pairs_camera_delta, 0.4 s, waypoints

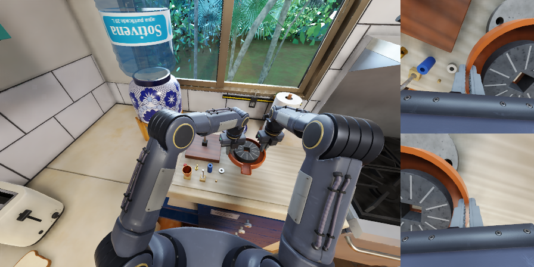R 329 81 730, 0 71 70, 99 -10 10, 6. L 148 94 717, -1 71 71, 99 -9 11, 6. Base. Camera 694, 0 -71 -71

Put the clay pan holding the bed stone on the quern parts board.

R: position x=+122 y=+66 z=-21 rotation rx=+0.2 ry=+0.8 rz=+0.6 grip=-6 | L: position x=+126 y=+69 z=-20 rotation rx=+0.0 ry=+1.1 rz=+0.4 grip=-6
